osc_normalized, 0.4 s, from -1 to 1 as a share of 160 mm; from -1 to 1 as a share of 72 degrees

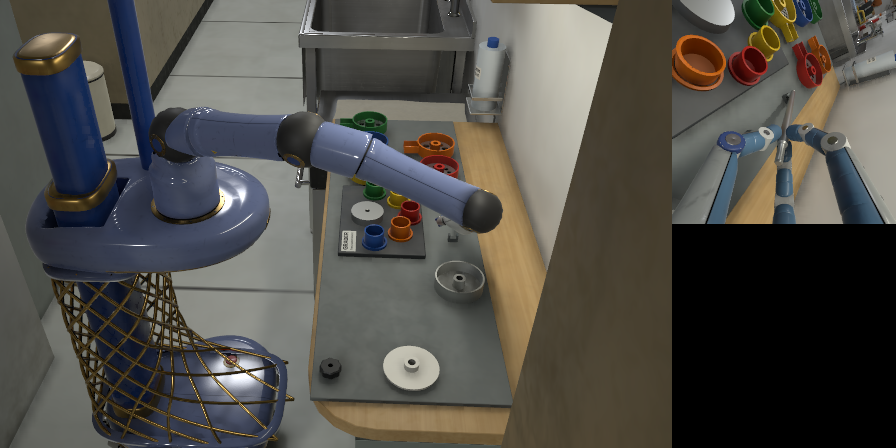R 640 -44 954, 0 82 -58, 87 29 41, 7, tips 0 -12 146, 10 6 146, -10 6 146. Base. Camera 433 -1151 1742, -3 80 -60, 100 4 0

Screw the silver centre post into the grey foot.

[-0.043, 0.213, 0.276, -0.149, -0.039, -0.008, 1.00, 0.000, 0.021, -0.009, -0.016, -0.013, -0.009, 0.014, -0.013, -0.015, 0.000, 0.000, 0.000]
